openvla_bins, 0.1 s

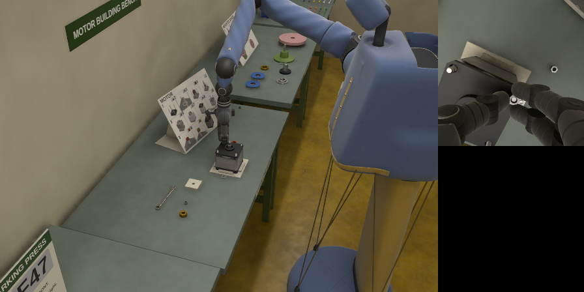R 22 -37 2168, 0 83 56, -6 -56 83, 0, tips 0 -13 177, 15 10 178, -15 9 178. Base. Camera 1319, 0 -83 -56

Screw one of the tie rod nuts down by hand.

127 128 128 128 157 149 0 128 128 128 128 128 128 128 128 128 128 128 128
